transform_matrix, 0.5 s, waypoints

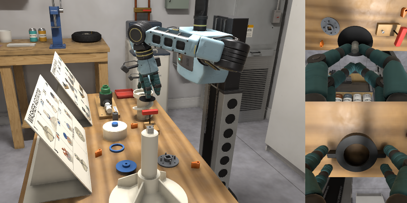R 282 -136 39, 0 0 -100, 1 -100 0, 88, tips 19 -52 131, 19 52 131, -19 52 131, -19 -51 132. L 372 319 230, -21 0 -98, 0 -100 0, 7, tips 19 10 130, 19 -14 131, -19 -7 130, -19 4 130. Base. Camera 636 1230 568, -26 -89 -37, -96 27 2
right matrix: 1.000 0.007 0.005 0.282 0.007 -1.000 0.000 -0.136 0.005 0.000 -1.000 0.039; gripper: 0.088; thumb: 0.019 -0.052 0.131; index: 0.019 0.052 0.131; middle: -0.019 0.052 0.131; ring: -0.019 -0.051 0.132
left matrix: 0.978 0.001 -0.206 0.372 0.001 -1.000 0.001 0.319 -0.206 -0.002 -0.978 0.230; gripper: 0.007; thumb: 0.019 0.010 0.130; index: 0.019 -0.014 0.131; middle: -0.019 -0.007 0.130; ring: -0.019 0.004 0.130
base: 0.000 0.000 0.000

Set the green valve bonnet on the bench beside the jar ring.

right matrix: 0.966 -0.258 0.005 0.294 -0.258 -0.966 0.000 -0.136 0.005 -0.001 -1.000 0.087; index: 0.019 0.051 0.131; ring: -0.019 -0.052 0.131
left matrix: 0.978 0.001 -0.206 0.372 0.002 -1.000 0.002 0.319 -0.206 -0.002 -0.978 0.230; gripper: 0.000; thumb: 0.019 0.004 0.128; index: 0.019 -0.004 0.127; middle: -0.019 0.001 0.126; ring: -0.019 -0.004 0.126
